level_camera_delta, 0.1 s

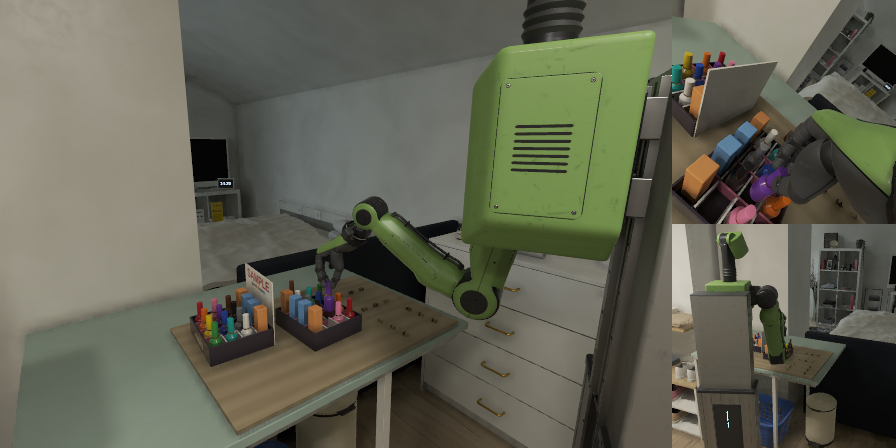R -16 350 872, -3 100 -1, -76 -2 64, 6, tips 15 37 124, 24 58 125, 6 57 125, -10 43 55. Base. Camera 1310, 0 22 98, 100 0 0

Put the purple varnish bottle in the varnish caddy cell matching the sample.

R499502500500499500494t501509497i499495498m500497498r500500500 B500500500
